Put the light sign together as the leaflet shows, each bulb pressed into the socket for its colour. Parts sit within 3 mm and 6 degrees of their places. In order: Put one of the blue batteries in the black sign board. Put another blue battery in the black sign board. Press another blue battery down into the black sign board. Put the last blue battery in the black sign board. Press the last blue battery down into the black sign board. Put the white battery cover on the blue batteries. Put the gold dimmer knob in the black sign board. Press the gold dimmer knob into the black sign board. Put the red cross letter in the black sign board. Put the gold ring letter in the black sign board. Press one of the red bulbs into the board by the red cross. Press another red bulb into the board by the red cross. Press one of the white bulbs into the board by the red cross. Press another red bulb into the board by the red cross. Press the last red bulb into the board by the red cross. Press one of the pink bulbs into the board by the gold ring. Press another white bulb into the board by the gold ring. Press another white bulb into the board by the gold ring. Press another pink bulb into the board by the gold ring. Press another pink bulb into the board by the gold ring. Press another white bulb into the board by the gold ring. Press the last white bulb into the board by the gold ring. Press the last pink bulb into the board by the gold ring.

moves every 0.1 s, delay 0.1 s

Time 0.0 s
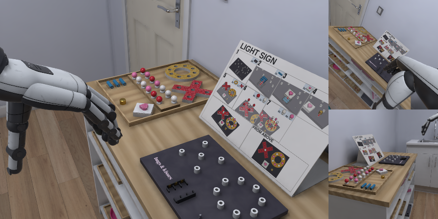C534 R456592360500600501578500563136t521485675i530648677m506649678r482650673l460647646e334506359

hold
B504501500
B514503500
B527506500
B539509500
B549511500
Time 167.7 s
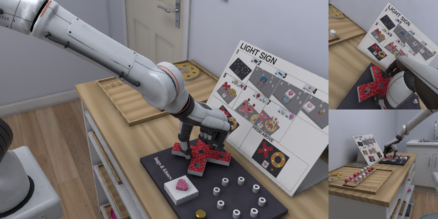C534 R528648423502600501587498549037t521527676i521607678m509563589r486561579l469559572e408535399

R500501499
R500501499
hold
R499500500
R499501500
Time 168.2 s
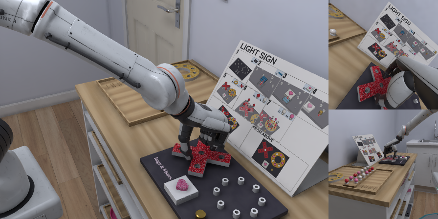C534 R528649423502600501587498549037t521527676i521607678m509563589r486561579l469559572e409535399

hold
R499500500
R499500500
R499501500
R500501500
R500501500
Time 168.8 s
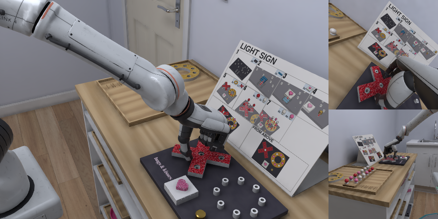C534 R528649423502600501587498549037t521527676i521607678m509563589r486561579l469559572e409536399

R499500500
R499500500
hold
R500500499
R500500499
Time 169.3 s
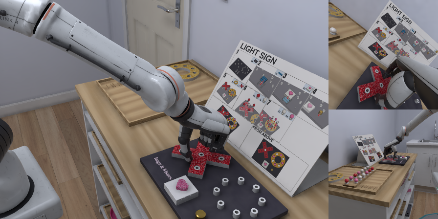C534 R528650423502600501587498549037t521527676i521607678m509563589r486561579l469559572e410536399

R499500500
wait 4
R499500500
hold
R500501500
hold
R499499500
hold
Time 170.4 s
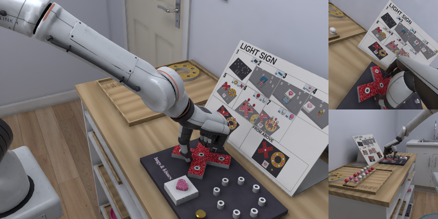C534 R528650423502600501587498549037t521527676i521606678m509563589r486561579l469559572e410536399

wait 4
Rt501513498i502485497
Rt500506499i501493499
Rt500499500i500501500
hold
Rt500499500i500502500
Rt500498500i500502500
Rt500497500i500503500
Rt500497500i500503500
Ri500502500m500499502r500499502l500499502
R500499499m500499508
R500497499t500501500i500499500m500499508r500497508l501497507
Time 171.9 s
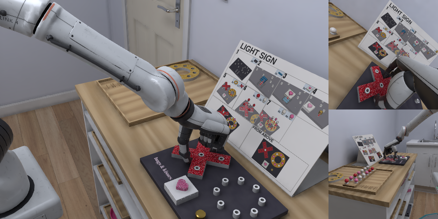C534 R528650423502600501587498549045t521521676i521612678m509563590r486561580l468559572e410536399

R499493500m500500509r500498505l501499505
R499489500m500500508r500498509l502497505
R499486501m500500507r500499507l501499506
R499484501r500499506
R497483504t500499500
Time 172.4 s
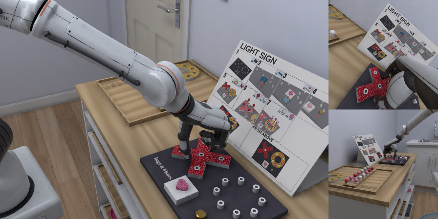C534 R528646423502600501587498549043t521522676i521611678m509562604r486557591l470555581e408535399

R496483506r500500501l500500501
R497488505
R499494502
hold
hold
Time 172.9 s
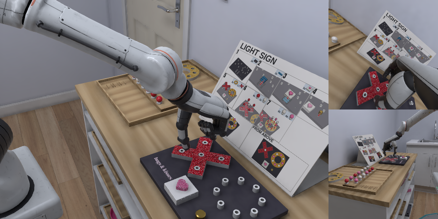C534 R527640425502600501587498549044t521522676i521611678m509562605r486557593l469555584e404535399

R494498509i500501500
R488496519t500494500i500506500
R483495529t500488500i500512500
R481494536t500484500i500516500
R480494541t500483500i500517500
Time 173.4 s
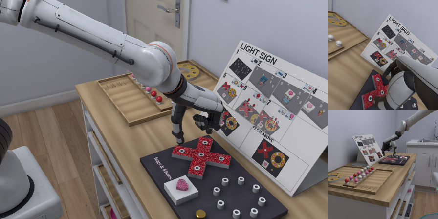C534 R523638433502600501587498549053t521516676i521617678m509562605r486557593l469555584e400534399

R480494543t500483500i500517500
R480495544t501487501i501515499
R482495543501499500500t500485499i500513498
R484496544501496500500
R485497545501493501500i500504499
